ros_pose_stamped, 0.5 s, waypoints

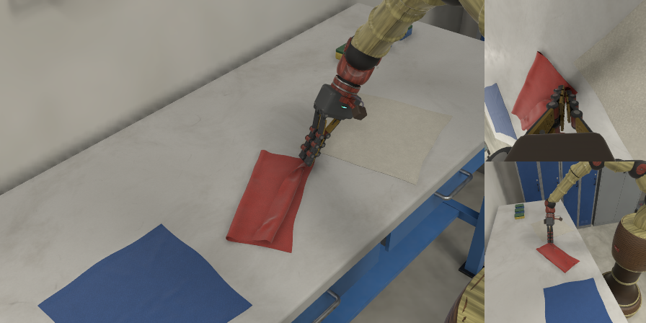R 684 -178 27, 15 47 -87, -26 -83 -50, 2. Camera -4 592 868, 60 -49 -63, -68 -73 -8
pose: {position: {x: 0.6841, y: -0.1777, z: 0.0266}, orientation: {x: -0.955, y: 0.149, z: -0.041, w: 0.253}}
gripper: {position: 0.0016}

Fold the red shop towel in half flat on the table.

pose: {position: {x: 0.6845, y: -0.1777, z: 0.0269}, orientation: {x: -0.955, y: 0.149, z: -0.041, w: 0.254}}
gripper: {position: 0.0147}
